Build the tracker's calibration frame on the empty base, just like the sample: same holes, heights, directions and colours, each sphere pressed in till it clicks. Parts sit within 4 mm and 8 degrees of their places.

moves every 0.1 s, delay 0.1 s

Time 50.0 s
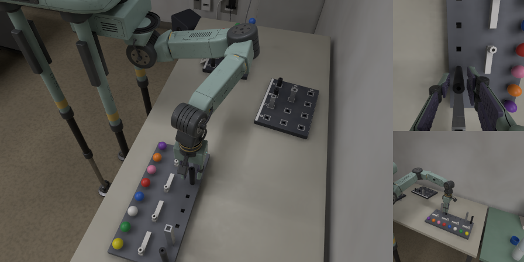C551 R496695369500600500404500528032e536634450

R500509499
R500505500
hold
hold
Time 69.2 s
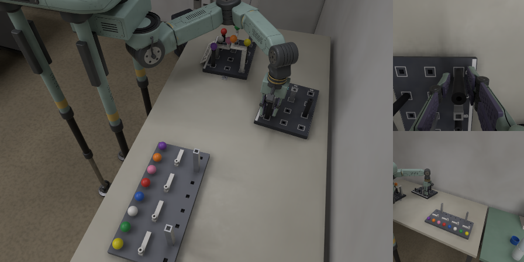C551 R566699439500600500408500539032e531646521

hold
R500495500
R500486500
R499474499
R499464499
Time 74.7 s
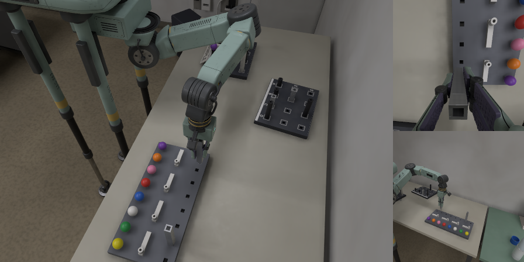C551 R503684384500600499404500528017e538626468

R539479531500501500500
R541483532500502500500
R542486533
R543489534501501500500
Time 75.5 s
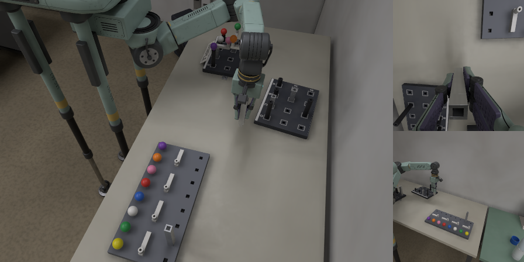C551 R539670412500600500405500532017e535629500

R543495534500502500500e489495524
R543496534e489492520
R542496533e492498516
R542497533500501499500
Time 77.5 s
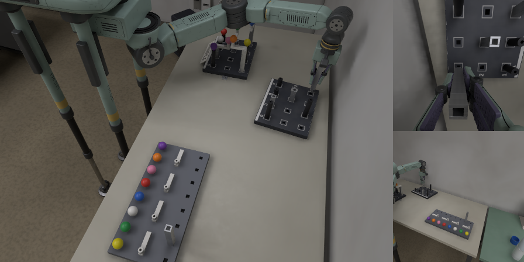C551 R615690471500600500408500540017e535644512

R500500499
hold
R500501500
R500503500
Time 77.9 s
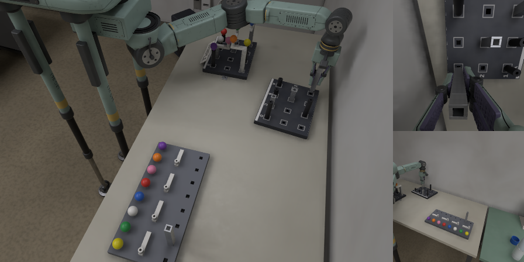C551 R615691471500600500408500539017e535644512

R500506500
R500506500
R500506499
R500507499
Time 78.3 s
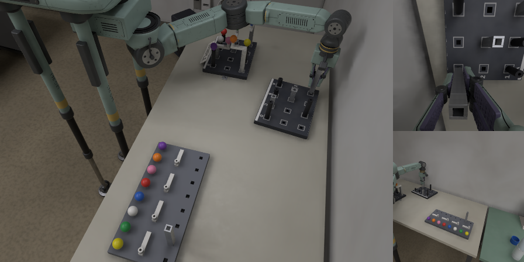C551 R615693471500600500408500539017e535645512

R500508500
R500511500
R501509500
R500503500
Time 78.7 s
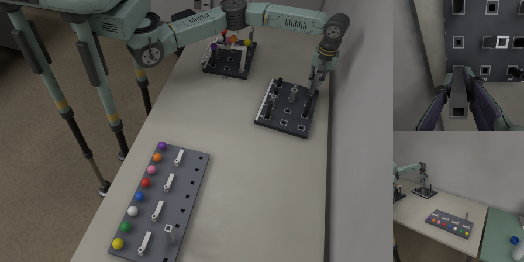C551 R615696471500600500408500539017e535647512

hold
hold
R500501500500500500515
hold
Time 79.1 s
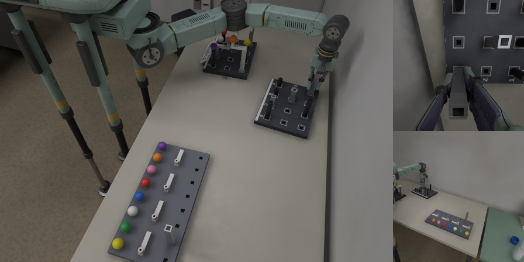C551 R615697471500600500408500539017e535647513

hold
hold
hold
hold
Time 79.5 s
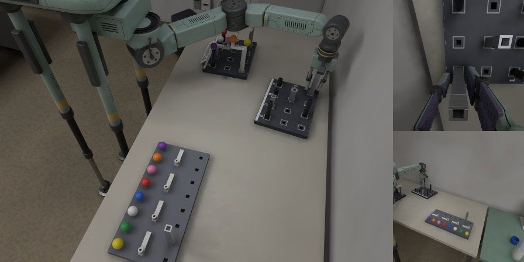C551 R615697471500600500408500539032e535647513

R500495500
R500485500
R500473500
R500462500
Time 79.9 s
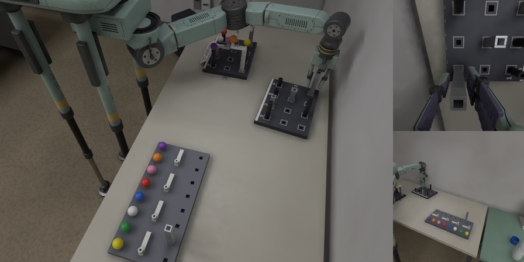C551 R615694471500600500408500539032e535646512

R497456496
R493454491
R485459482500499500500
R476468473
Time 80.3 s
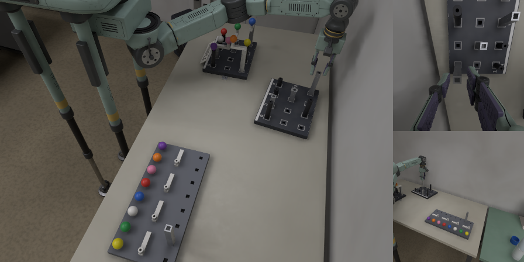C551 R612674468500600500408501539032e535637509

R469479466
R467488462500499501500
R465495459500499501500
R464499458500499501500
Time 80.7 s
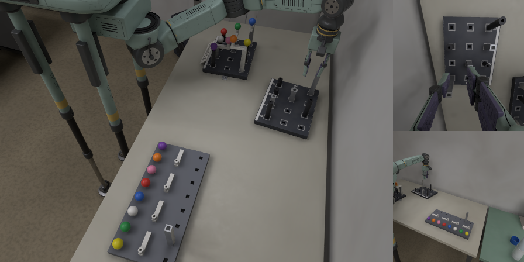C551 R599666453501600500407501538032e533631509

R463501457
R463502457500499500500
R464502458
R464501459499499501500
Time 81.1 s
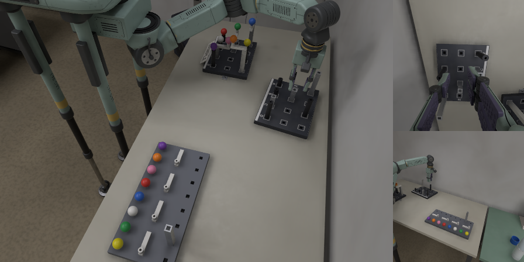C551 R583666435501600501407501537032e533629507

R464501458
R464502459499499501500e507500480
R464502458
R463502458500499500500
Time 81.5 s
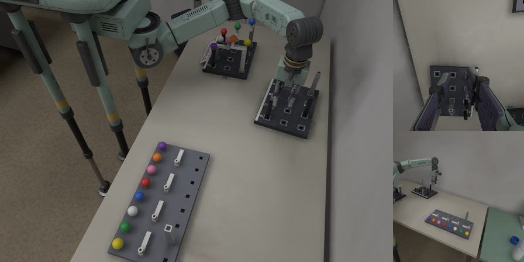C551 R567667417500600500406500535032e535628500

R464501459500499500500
R464501459
R464501458499499501500
R465501459
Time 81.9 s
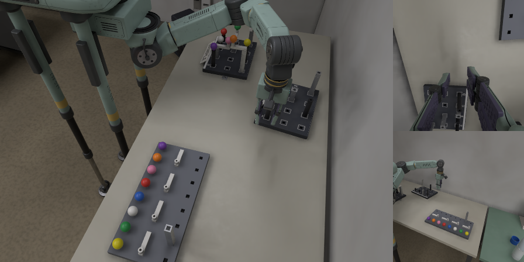C551 R551667399501600500406500534032e537626488

R464501459500499500500
R463502458500499500500
R465502459
R464501458499499500500
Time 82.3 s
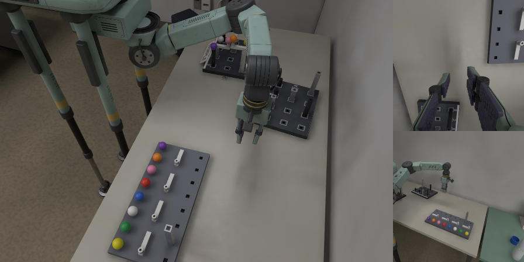C551 R535668381500600501405500533032e537624472

R463501458
R463501458
R463501458499499501500
R464501459
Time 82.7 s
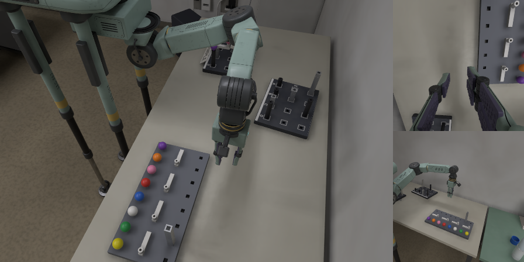C551 R519668363500600500405500532032e533622454

R464501459500499500500
R464501458
R463502458499499500500
R464503459
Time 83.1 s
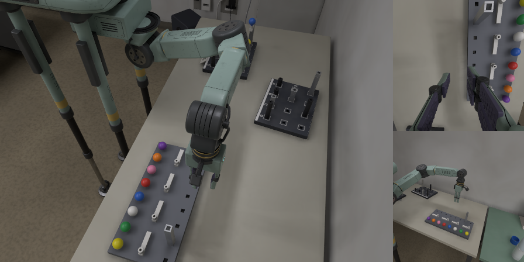C551 R503669345500600501405500530032e525622434

R465505460499499499500
R465509459
R469516463499499500500
R475524471
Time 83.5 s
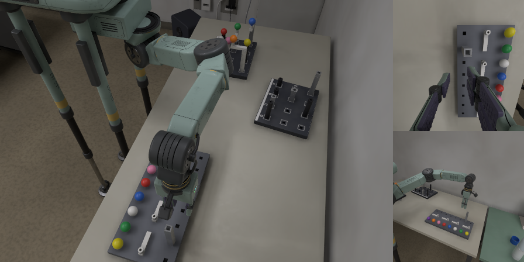C551 R489671330500600501404500529032e512624416

R484531481
R492537491
R499537497
R501531500
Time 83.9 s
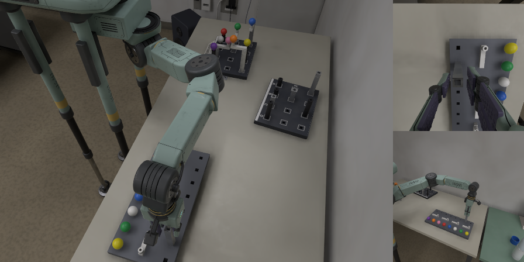C551 R481686321500600500404500528032e506631408

R501520500
hold
R500502500
hold
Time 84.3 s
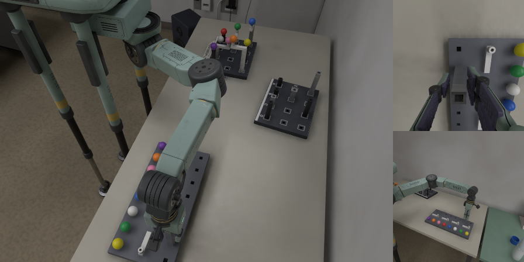C551 R482693321500600500404500528032e508635408

hold
hold
R500506501
R500511501
R500512500
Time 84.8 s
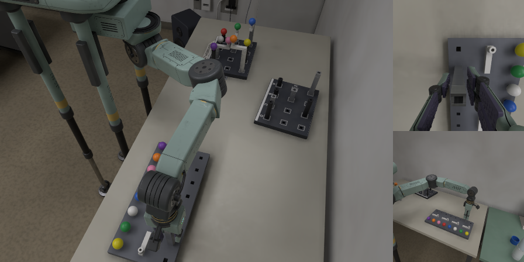C551 R482695321500600500404500528032e508636408

R500509500
R500505500
hold
hold
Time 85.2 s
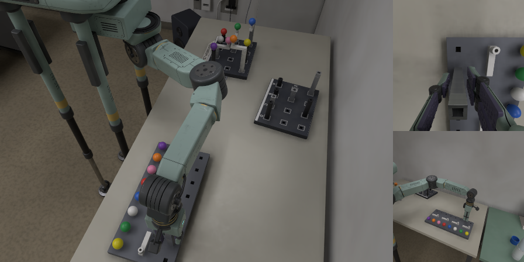C551 R482698321500600500404500528032e508638408

R500500500500500500468
hold
hold
hold
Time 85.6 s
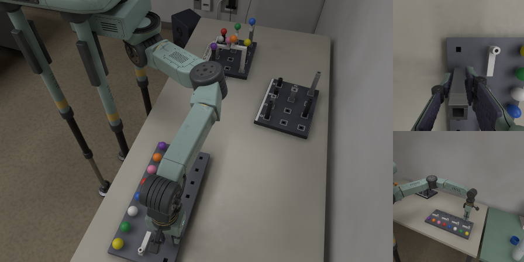C551 R482698321500600500404500528022e508638408

hold
hold
hold
hold
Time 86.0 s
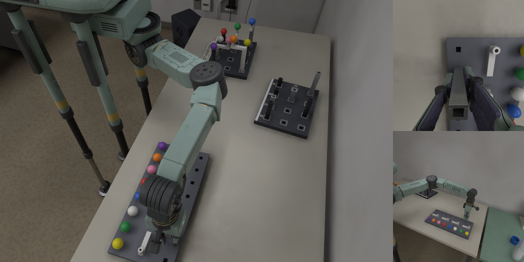C551 R482698321500600500404500528017e508638408

R500498500
R500491500
R502482501
R508480507
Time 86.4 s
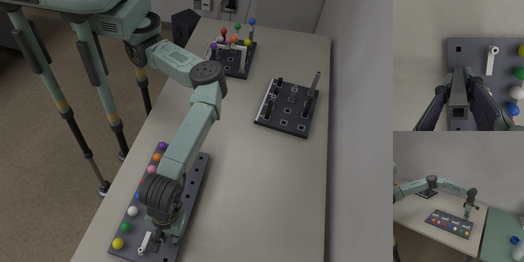C551 R482695321500600500404500528017e508637408

R516481515
R526486524500501500500
R533489531
R538491535501501500500
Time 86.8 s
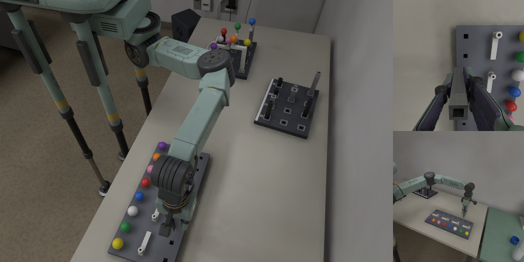C551 R488689327500600499404501529017e514632414

R539492537
R540494538501501501500
R540495538501502501500
R540496537
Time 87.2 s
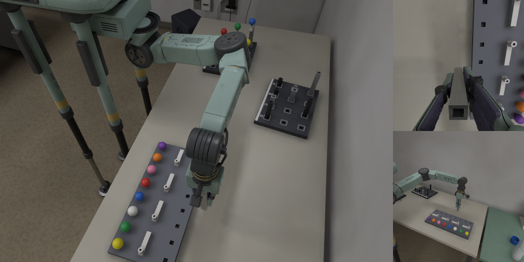C551 R505685343500600499405500530017e526630431

R541496538
R540496538500501500500
R540497538
R540497537501501500500
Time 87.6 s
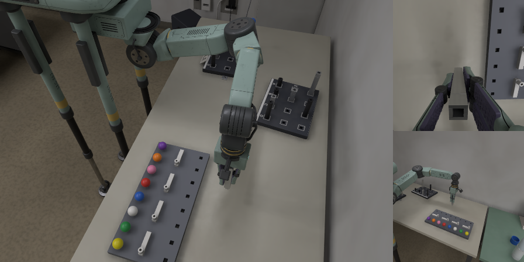C551 R525684361500600499405500532017e534629449

R540498536501501500500
R541498537
R541498538500501500500
R540498538500502500500
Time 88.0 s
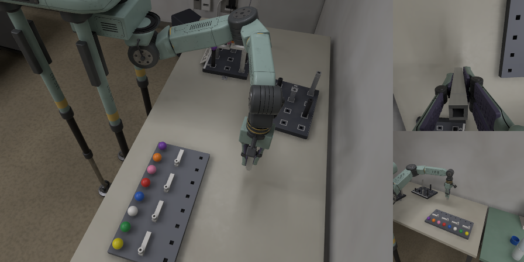C551 R542683377500600500406500533017e538629465

R540499538
R540499537501501499500
R541499538501501499500
R540499537500501500500
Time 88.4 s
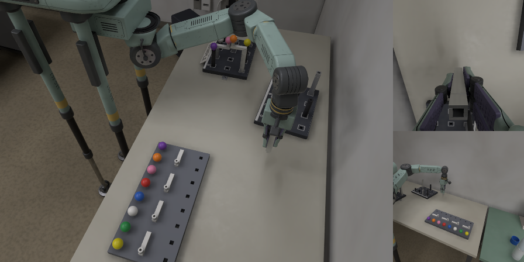C551 R560682393500600500407500536017e539631479

R540500537500501500500
R539501537
R540502538501501499500
R540503537
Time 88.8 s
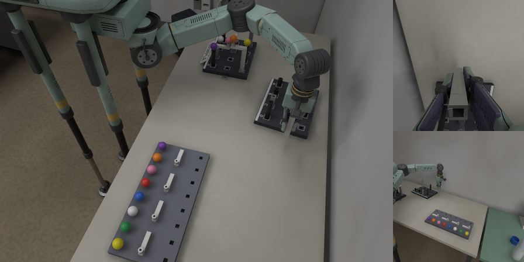C551 R577682409500600500407500537017e539632489

R538505535500501500500
R533508531500501500500
R525511524
R514514514500501499500
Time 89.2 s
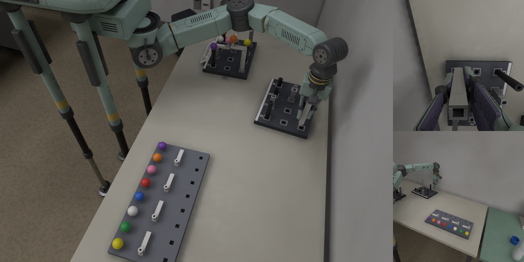C551 R593685423499600500408499538017e539635494

R507516506
R502511501
R500504500
hold
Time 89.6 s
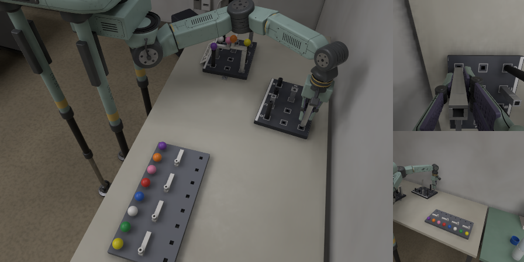C551 R596691426500600500408500539017e539638496

hold
R499503500
R499506500
R500506500
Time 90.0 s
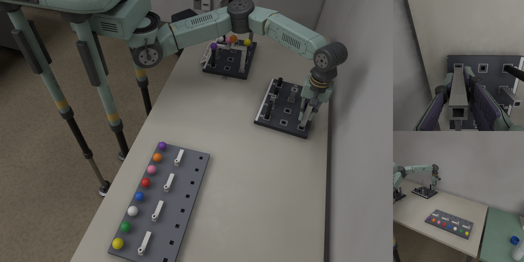C551 R595692426500600500408500539017e539639496

R500506500
R500507500
R500507500
R500508500
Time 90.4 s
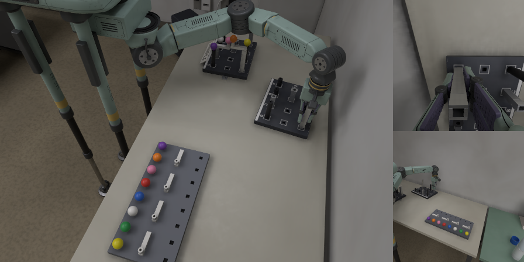C551 R596694426500600500408500539017e539640497

R500508500
R500505500
hold
hold
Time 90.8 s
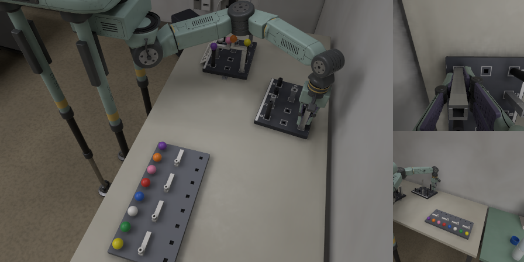C551 R596697426500600500408500539017e540642497

R499500500500500500515
hold
R500500500
hold
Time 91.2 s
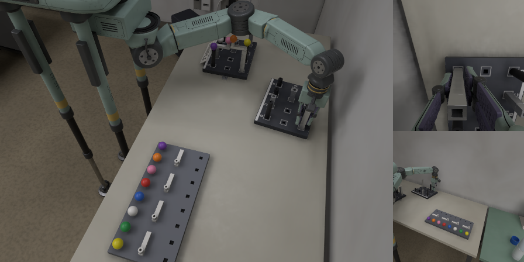C551 R595697426500600500408500539028e540641497

hold
hold
R500495500
R500486500
R500473499
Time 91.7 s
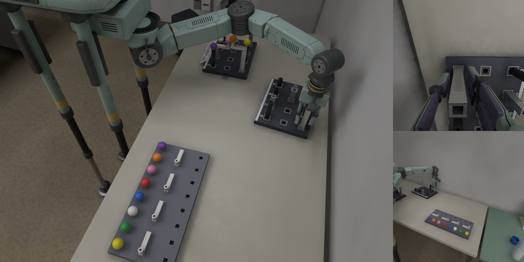C551 R595696426500600500408500539032e540641497

R499462500
R496458498
R490458496
R482467492
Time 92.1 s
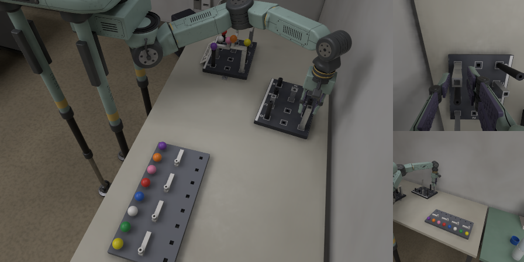C551 R594679425500600500408500539032e538634495

R473480488501499500500
R464493484500499500512
R456501480500499500500
R452506479500499501500
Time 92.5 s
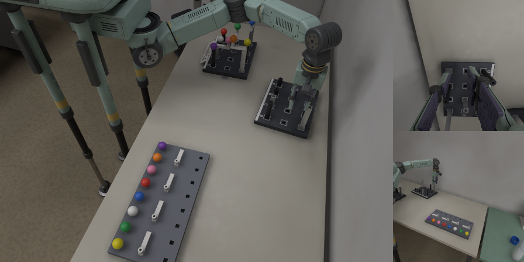C551 R581672420501600500408501538033e536628496

R450507478500498501500
R451507478
R450507478500499501500
R451507478500499501500
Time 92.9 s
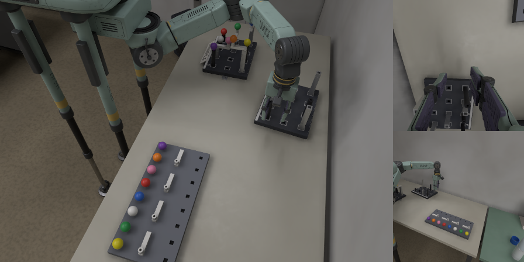C551 R559675410501600500407501536044e535626497

R451507478
R450507478500499501500
R450507478
R449506477499499501500e503499479
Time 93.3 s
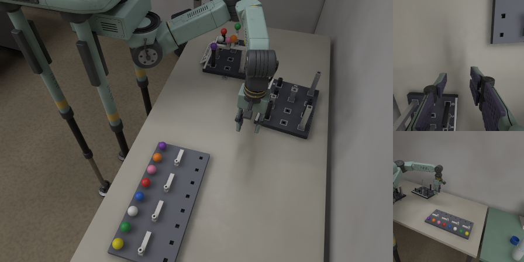C551 R538678401501600501406500535044e536624492

R449506477499498501500e508512474
R451507478e507511470
R451508478e502501468
R451508478500499500500e499495466
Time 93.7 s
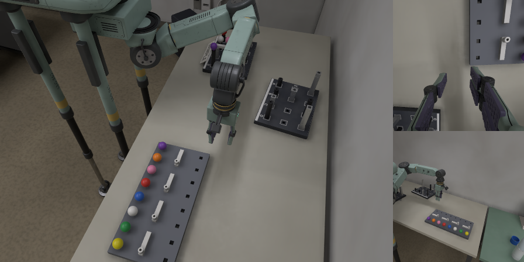C551 R516681392500600500406500533044e538626481

R451507479e498498463
R451508478500499501500e501511460
R450509478500499501500e499514456
R451510478
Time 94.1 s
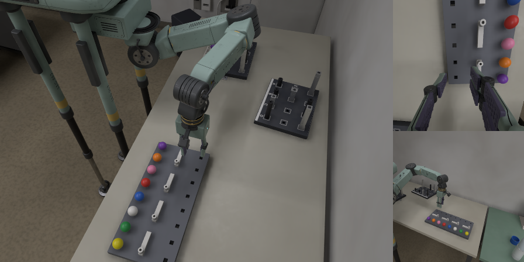C551 R495685382500600500405500531044e537626464

R451510479499499500500
R451511479499498500500
R452512478
R457514480500499501500
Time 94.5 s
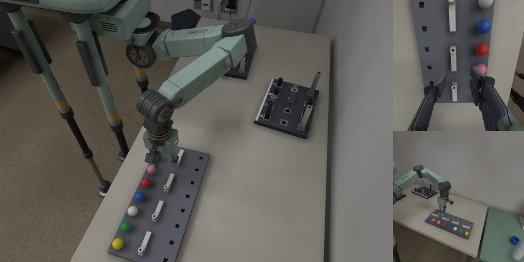C551 R473689373501600500404501529044e532627445

R463516483
R475517489499499501500
R487518495
R496516498
